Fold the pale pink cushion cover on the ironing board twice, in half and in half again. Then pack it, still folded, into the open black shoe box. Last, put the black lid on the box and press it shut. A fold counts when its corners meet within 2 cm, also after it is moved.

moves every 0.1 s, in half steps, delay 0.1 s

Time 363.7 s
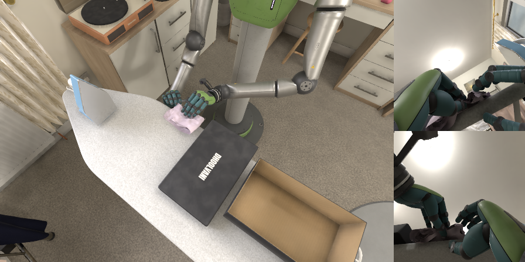C562 R480676378531465412495407536038t515520624i521573625m504573625r487574622l472575609e498664463 L488672369430525433518597517000t514462626i520449626m503451626r488453622l472451609e608660394

R486508537
R484514543
R485514540
R491510525
R498504508
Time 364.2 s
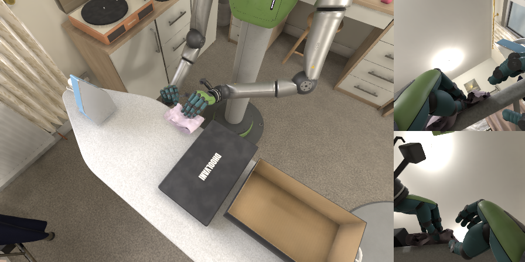C562 R477679387532465412495407536038t515520624i521573625m504573625r487574622l472575609e498667470 L488672369430525433518597517000t514462626i520449626m503451626r488453622l472451609e608660394

hold
hold
L495488496510500490500
L492476493522500477500
L493468490526500472500
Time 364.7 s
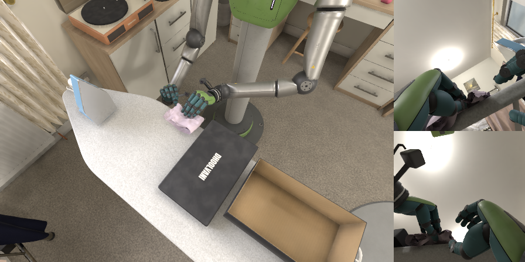C562 R476679388532465412495407536038t515520624i521573625m504573625r487574622l472575609e498667470 L487672368431528434520596520000t514462626i520449626m503451626r488453622l472451609e608660394

L493470490526500472500
L490468490526500472500e496490484
L488468491526500472500e485484476
L484470488526500472500e477478469
L482470487527502474500e467472463
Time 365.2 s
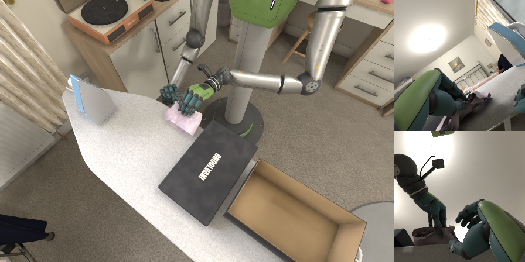C562 R476679388532465412495407536038t515520624i521573625m504573625r487574622l472575609e498667470 L485664366442560444543580542000t514463626i520449626m503451626r488453622l472451609e609659391

L480468484527502474500
L479468482526502472500
L478466480526500472500
L478466480526500472500
L475456479522502474500
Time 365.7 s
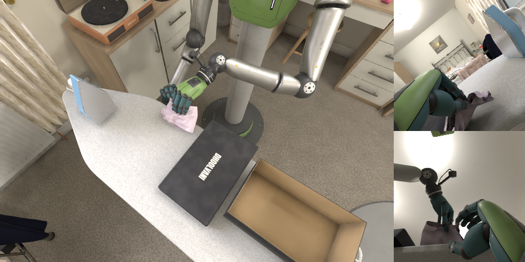C562 R476679388532465412495407536038t515520624i521573625m504573625r487574622l472575609e498667470 L480656361460583462560555558000t514463626i520449626m503451626r488453622l472451609e598649381

L472446477520502478500
L473446476517500482500e445444473
L477450478513500486500e454448477
L487470489508500493500
L496490497504500498500
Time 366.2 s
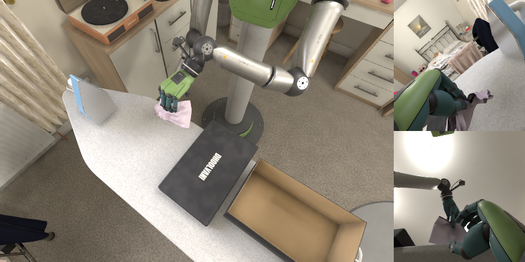C562 R476679388532465412495407536038t515520624i521573625m504573625r487574622l472575609e498667470 L474644356477595477568532565000t514462626i520449626m503451626r488453622l472451609e583635373

hold
hold
hold
hold
hold
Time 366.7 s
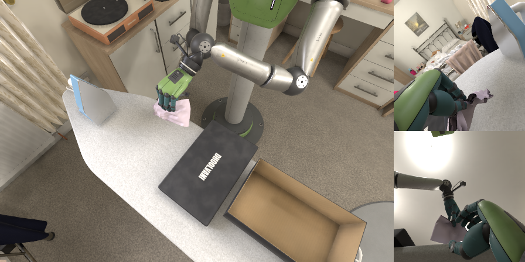C562 R476679388532465412495407536038t515520624i521573625m504573625r487574622l472575609e498667470 L474643355478595479569531566000t514462626i520449626m503451626r488453622l472451609e582634373

hold
hold
hold
hold
hold
